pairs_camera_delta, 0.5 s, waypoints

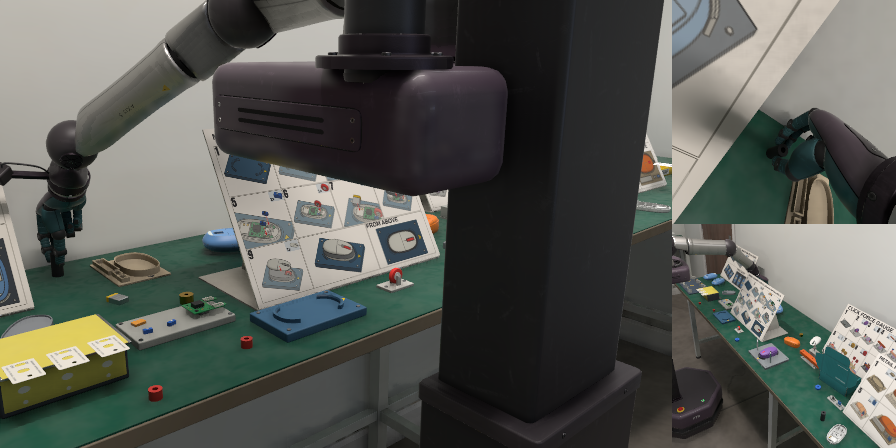R -491 56 1105, 0 97 26, -62 -21 76, 16, tips 15 30 124, 24 61 126, 6 61 125, -10 40 67, -22 39 59. Base. Camera 1187, 1 -96 -27

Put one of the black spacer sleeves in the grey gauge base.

position x=+4 y=-27 z=-11 rotation rx=+0.0 ry=+0.5 rz=+0.2 grip=-3 thumb thumb_x=+0 thumb_y=+1 thumb_z=+0 index index_x=+0 index_y=+0 index_z=-1 middle middle_x=-1 middle_y=-4 middle_z=+0 ring ring_x=+0 ring_y=+0 ring_z=+0 little little_x=+0 little_y=+0 little_z=+1 | base forward=+0 left=+0 turn_left=+0.0
